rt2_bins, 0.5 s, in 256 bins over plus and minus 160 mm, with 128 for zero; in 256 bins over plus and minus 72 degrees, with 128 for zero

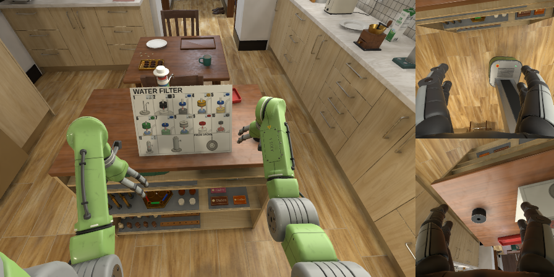R 697 -157 107, 37 -4 -93, 10 100 0, 126, tips 18 -74 147, 18 74 147, -18 74 147, -18 -74 147. L 416 308 148, 0 0 -100, 0 -100 0, 126, tips 18 74 147, 18 -74 147, -18 -74 147, -18 74 147. Base. Head 4 48. Camera 113 7 746, 67 5 -74, 8 -100 0

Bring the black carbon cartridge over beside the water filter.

0 170 110 117 127 117 126 0 128 128 128 128 128 128 128 128 128 128 128 128 128 128 128 128 128 128 0 128 128 128 128 128 128 128 128 128 128 128 128 128 128 128 128 128
